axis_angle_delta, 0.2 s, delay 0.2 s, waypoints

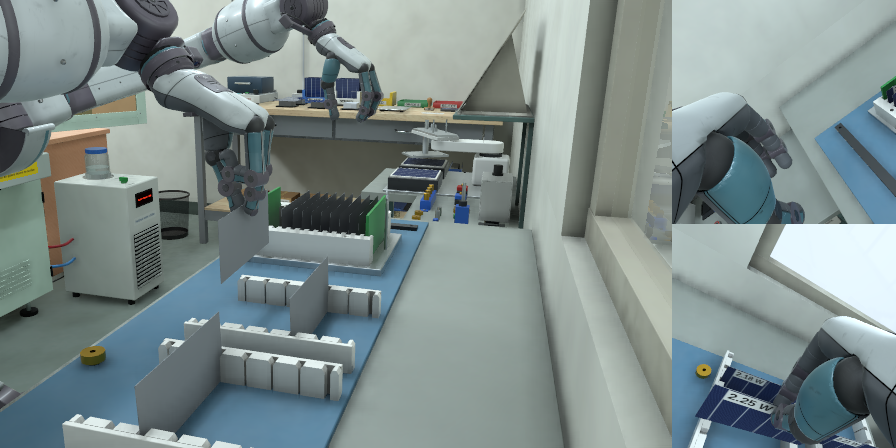R 708 -221 170, 10 -3 -99, 92 -38 11, 0, tips 22 50 153, 25 66 155, 9 54 88. L 798 390 226, 0 0 -100, -97 26 1, 41, tips 22 -27 153, 30 -89 155, 6 -88 155. Base. Camera 885 -949 351, -8 96 -27, 100 9 2

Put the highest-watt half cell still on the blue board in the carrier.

right position: -0.2 4.8 2.2; rotation: -0.87 0.48 -0.03 0.2; gripper: 0.1; thumb: 0.1 0.9 -0.3; index: 0.2 -1.0 -0.3; middle: 0.0 0.0 -0.4
left position: 0.1 0.1 -0.1; rotation: 0.04 0.25 -0.97 0.6; gripper: 4.1; thumb: 0.0 0.1 0.0; index: 0.0 -0.1 0.0; middle: 0.0 -0.1 0.0
base: 0.1 0.0 0.0
